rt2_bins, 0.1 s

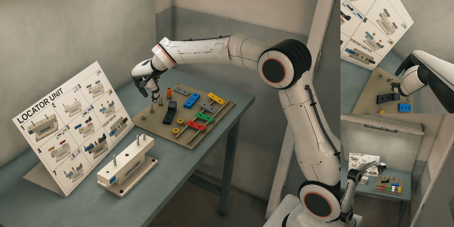R 788 -99 124, 2 -26 -96, 100 -6 4, 15, tips 21 40 177, 22 92 178, 9 62 105, -14 57 94, -30 55 84. Camera -33 748 882, 52 -62 -58, -76 -65 0

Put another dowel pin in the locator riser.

0 137 117 119 128 128 128 227 128 128 128 128 128 128 128 128 128 128 128 128 128 128 128
